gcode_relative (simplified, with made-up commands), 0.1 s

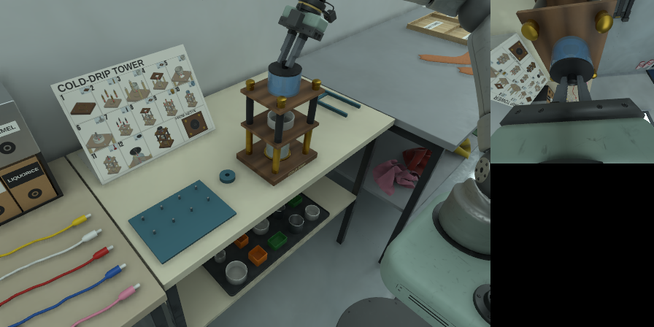R 570 65 328, 1 50 -87, -100 0 -1, 18. Base. Camera 28 672 690, 57 -49 -66, -65 -76 1

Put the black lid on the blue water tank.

G91 G1 X0.0 Y0.0 Z0.0 A0.0 B0.0 C0.0 S35.2
